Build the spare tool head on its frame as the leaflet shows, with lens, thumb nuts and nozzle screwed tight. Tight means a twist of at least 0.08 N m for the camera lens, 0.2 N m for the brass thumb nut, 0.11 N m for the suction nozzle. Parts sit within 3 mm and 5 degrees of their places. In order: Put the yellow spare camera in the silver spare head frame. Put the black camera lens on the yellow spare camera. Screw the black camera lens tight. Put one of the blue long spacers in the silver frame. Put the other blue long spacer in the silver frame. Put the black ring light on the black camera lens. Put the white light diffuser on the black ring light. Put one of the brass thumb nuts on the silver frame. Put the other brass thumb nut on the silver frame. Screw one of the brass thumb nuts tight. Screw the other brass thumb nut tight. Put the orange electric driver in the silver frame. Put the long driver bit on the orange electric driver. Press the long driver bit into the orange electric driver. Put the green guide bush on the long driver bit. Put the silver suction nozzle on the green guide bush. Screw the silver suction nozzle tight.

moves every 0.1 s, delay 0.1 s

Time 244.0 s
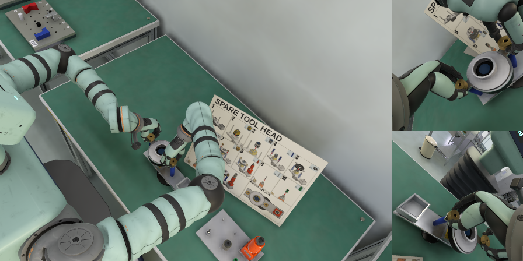C556 R503737371500600500416500446020t512523605i520555606m505555605e522675317 L483737395500600500423500437019t513477605i520445605m505445605e411685431

R499499499500543500500 L500499499500541500500
R499499499501548500500 L500499499500546500500
R499499499501550500500 L499499499499549500500
R500499499501548501500e512495462 L499499499499548500500
R500499499501547501500 L499499499499546500500
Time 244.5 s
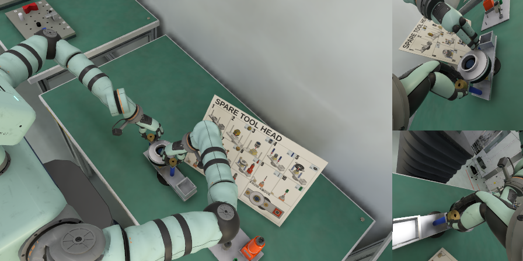C556 R503737371501600499403501523019t512523605i520554606m506555605e531675299 L483737394499600501400499508019t513477605i520445605m505445605e401676438

R500499499500547500500 L500499500499544500500
R500499499500546500500 L501499500499543500500
R500500499501545500500e504485487 L500499499499544500500
R499500499501544500500e500507486 L500499499499544500500
R499500499501545500500t503512497i499493498 L500499498499545500500
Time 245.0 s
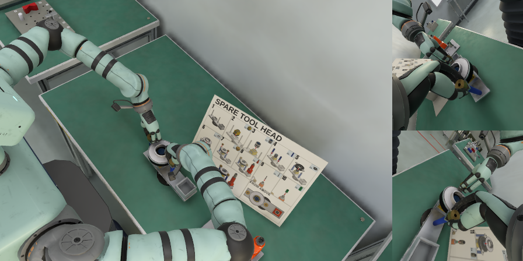C556 R504737371501600499456501590019t512523605i520555606m506555605e535667286 L483737395500600501439499580019t514477605i521445605m505445605e406669437

R500499499501549500500 L500499498500547500500
R500499499501551499500 L499499498500549500500
R500499499501552499500 L499499498500549500500
R500499499501552499500 L499499498501549500500t499488496
R500499499500551499500 L498499498501550500500
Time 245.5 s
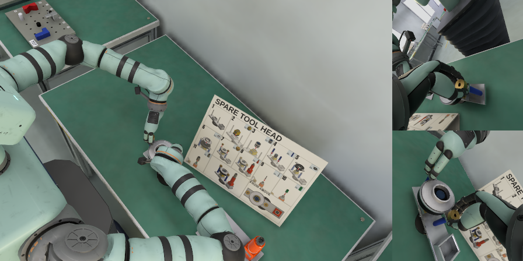C556 R504737371499600499544501590019t512523605i521555606m506555605e532681286 L483737395501600499523501597019t514477605i521445605m505445605e422675429

R500499499499548498500e485516538 L498499498501547501500
R499499500499540498500 L499499498501539501500
R499499500500528498500 L499499498502528500500
R500498499500514499500 L499498498502514500500
hold
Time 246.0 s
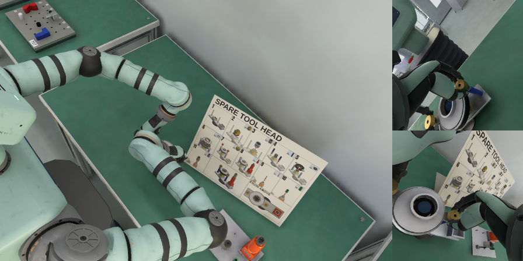C556 R504737371499600501595501532019t512523605i521554606m505554605e525689302 L483737395500600499584500554019t514477604i520446605m505446605e436674418

R500499500
hold
Rt502508498i499496499m500498499 Lt499492498i499503499m501502499
R500499499500498499500t500501500i500499500m500499500 L499499499500499500500t500499500i500501500m500501500
R499499499500495499500t500499500i500501500m500501500 L499499499500495500500t500501500i500499500m500499500
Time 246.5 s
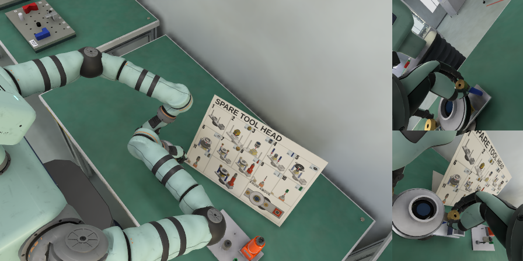C556 R504737371499600500596501529020t512522605i520554606m505554605e524689303 L483737394500600500586500552019t514478604i520446605m505446605e437674417

R499498499500489499500t500499500i500502500m500502500 L499498499501490500500t500502500i500499500m499498500e498498503
R499498499500481500500t500498500i500503500m500503500 L499499499501483500500t500502500i500498500m500497500
R499499499499471500500t500498500i500503500m500503500 L499499500500474500500t500502500i500497500m500497500
R499499499500462500500t500496500i500505500m500504500 L499499500500466500500t500503500i500496500m500497500
R499499499500454500500t500497500 L499499500500459500500t500502500m500497500
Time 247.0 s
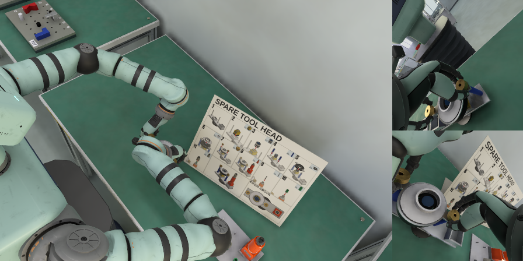C556 R504737371500600499579501562026t512519605i521558606m505558605e527688297 L483737394500600500564500577025t514481605i521443605m505442605e433674421

R499498500500449500500t500499500e514476469 L499498500500456500500t499501500e470502523
R499498500500447501500m500501500 L498498500500454500500
R499498499500448501500 L498499501500454499500i499499500m501499500
R499498499501452501500 L499499501499457499500
R500498500501454501500 L499499500499459499500e473493514
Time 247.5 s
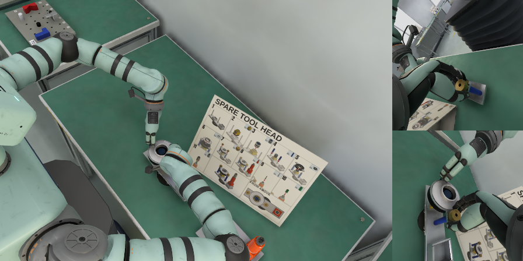C556 R503738371501600498496502600031t512518605i521561606m505560605e534676283 L483737395500600501485499599030t513482605i520440605m505440605e416674432

R501497500500455501500t500500499i499499499 L498498500500460499500
R502497501500456501500 L498498500500460499500
R500498501500454501500 L499499500500459500500
R498498500500453501500 L498499498500459500500
R498498499500452501500 L498499497500458500500e489510502
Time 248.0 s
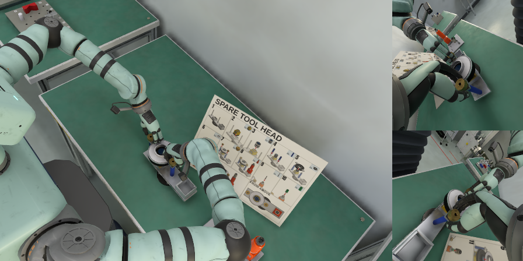C556 R504737371501600500421501562030t513518604i520560605m505560605e534670289 L483737395499600501420498560030t513482605i520439605m506439605e405666438

R498498499499450501500 L498499497500456499500
R498498500499448500500 L499498500500453498500
R498498500499447500500 L500498501500453499500
R499498500499452500500 L500498500501457499500
R499498499500461499500 L500498499502465499500
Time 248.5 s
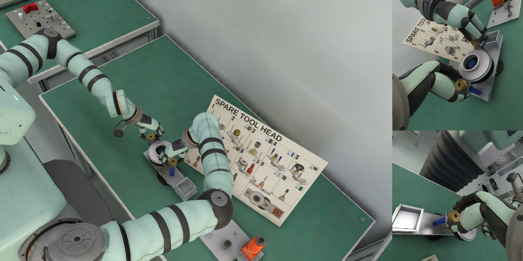C556 R503737371499600500404499472030t513518604i520560605m505560605e527675308 L483737395499600499402499481030t513482605i520439605m506439605e402677437

R499498499500474499500 L500498499502477500500
R500499498499489499500 L500498499501490500500
hold
R499498499
R499498499500500499500
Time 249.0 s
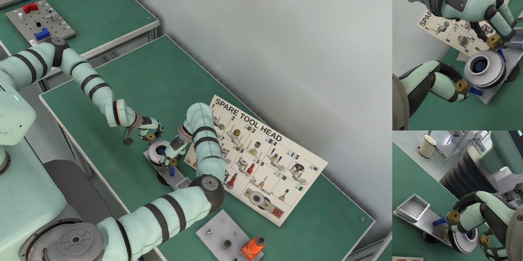C556 R504737371499600500417500444030t513518604i520560605m505560605e522675317 L483737395501600500411500454030t513482605i520439605m506439605e407682434

L499499499
hold
L499499499
hold
L499499499
hold
L499499499
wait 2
Rt500502500i500499500m500497500 Lt500496500i500503500m500503500
Rt500504500i500497500m500495500 Lt500494500i500505500m500505500
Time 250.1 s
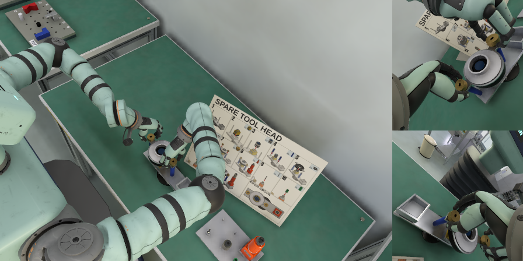C556 R504737371500600500417500444030t513518604i520560605m505560605e522674317 L483737395500600500411500455030t513482605i520439605m506439605e407682434

Lt500494500i500505500
Rt500504500i500497500m500495500 Lt500495500i500505500m500505500
Rt500504500i500497500m500495500 Lt500499500i500501500m500501500
Rt500499501m500500499 Lt500495498i500502499m500502499
Rt500498500i500497500m500501499 Lt501491497i499504498m500504498
Ri500497501 Lt501488497i499506499m499505498
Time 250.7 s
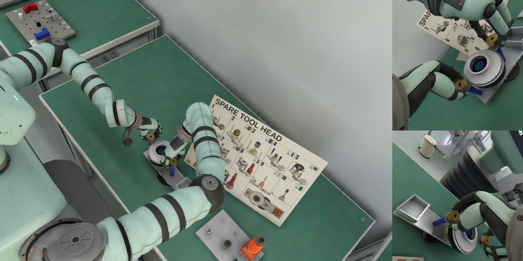C556 R503737371500600500417500444023t513520605i520556605m506556605e522674317 L483737395500600500411500455021t513478605i520444605m506444605e407682434

Rt500503499i500501500m500499500 Lt501489497i499505499
Rt501508499i500500499m500497500
Rt501511498i500498499m500495499
Rt501509499 Li500505498
R499499499500501500500 L499499499500501500500
R499499499500511500500 L500498499500510500500
R498499499500524500500e509500485 L500498499500521501500
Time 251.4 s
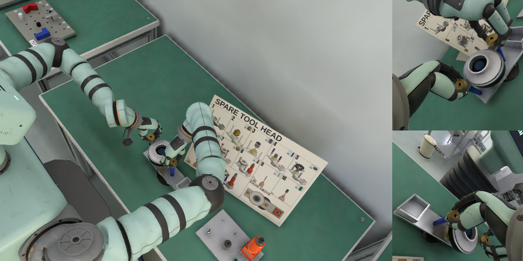C556 R504737371500600500417500444021t513522605i520555605m506556605e522674317 L483737395500600500411500455019t513477604i520444605m505445605e407682434

R499499499500536500500t500508498 L500499499501533501500
R499499499500545500500t501510497i499497499 L500499499500542500500
R499499498501550500500t501511497i499496499m499496498 L499499498499547500500
R499499499501551501500t502511497 L499499498499548500500
R500499499501550501500e511493463 L500498499499546500500
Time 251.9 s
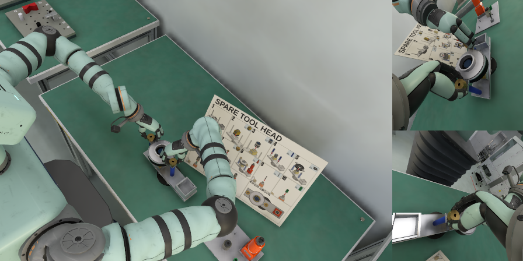C556 R503737371501600499401501511020t512522604i520555605m506555605e530675302 L483738394499600501402499518019t513476604i520444605m504444605e401673438

R500499499501548500500t503511497 L501498500500543499500e511496497
R500499499501546500500 L500498499500542499500
R499499499501544500500 L500498498499541500500t498490498m501504499
R499499499501542500500e503488490 L500498498499540500500
R498499499500542501500e499517486 L499498498499541500500
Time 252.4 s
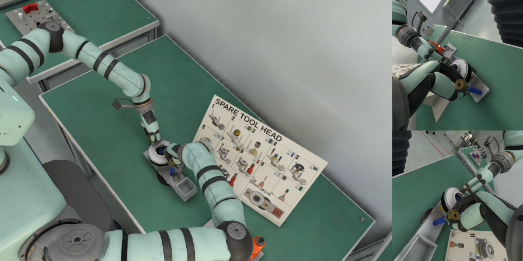C556 R504737371501600499447501584020t512523604i520555605m505555604e535667287 L483737395500600501446499584019t514477604i520445605m505445605e407671437

R498499499501544500500e494539487 L499498498500542501500
R499499499501548499500 L499499498500544501500
R500499499501552499500 L499498498500547500500
R500498500501549499500 L498498498500544500500
R500498500501540499500 L499499498501537500500
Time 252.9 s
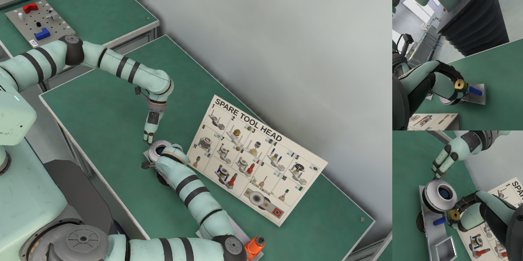C556 R504737371499600499530502595020t512523604i520556605m505555604e532680284 L483737395501600499524501597019t513477605i520445605m506445605e422675429

R499498500501526499500 L499499498501524501500
L498498498501511501500
R500498500500503498500
R500498500
hold
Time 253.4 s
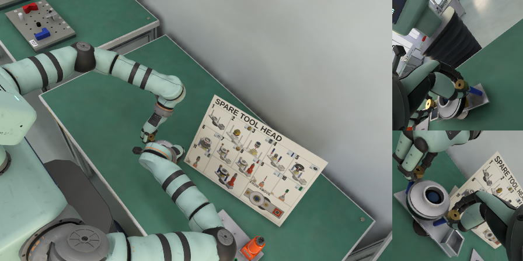C556 R504737371499600500565500576020t512523604i520555605m505555604e529686290 L483737394500600499558501582019t513477605i520445604m506445605e430675423

L499498499500500500500
hold
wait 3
L499499499500500500500
hold
hold
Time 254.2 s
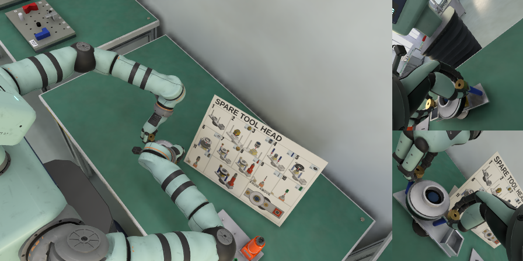C556 R504737371500600500566500576020t512523604i520555605m505555604e529686290 L483737395501600499558501582019t513477605i520445604m506445605e430675423

hold
R500498500500498500500t502507498i499497499m500498499 L499498499501499500500t499493498i499502500m500503499
R499498500500496500500t500502500i500499500m500499500 L498499499501497500500t500498500i500501500m500501500
R499498500500491500500t500499500i500501500m500501500 L498499499500493500500t500501500i500499500m500499500
R499498499500485500500t500499500i500502500m500502500 L499499499500487500500t500501500i500498500m500498500
R499499499500476499500t500498500i500502500m500503500 L499499499500477500500t500502500i500497500m500497500
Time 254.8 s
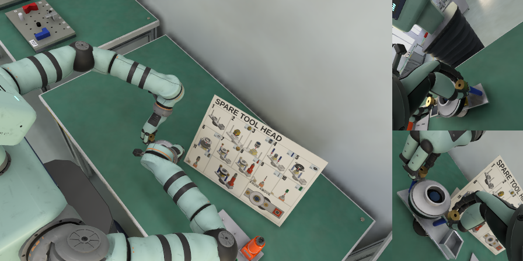C556 R504737371499600500557500582022t512521604i520556605m505555605e530686289 L483737394500600500551500586022t513479605i520445605m506444605e429675424

R499499499500467499500t500498500i500503500m500503500 L498498500500469500500t500502500i500497500m500497500
R499498500500458500500 L498498500500462500500t501503500m500497500
R499498499499453501500t500498500 L499498500500457500500i500499500m500497500e469498519
R500499499499452501500i500501500m500502500 L499499500500455500500t500502500i500499500m500498500
R500498500500453501500 L499499501500456499500t499500500
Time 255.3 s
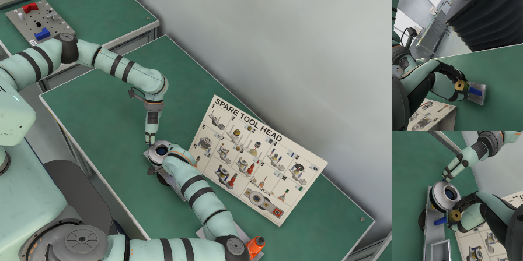C556 R503738370500600498488502599028t512519604i520560605m505559605e534676283 L483737394499600501486499599029t514482605i520441605m506440605e416675432

R501497501501453500500 L498499501500456499500i500499501
R500497501501452501500 L498498500500455499500
R499497500500451501500 L499498500500455499500
R498498499500452501500 L499498499499457499500i500499500
R498499499499452501500 L498498497499457499500
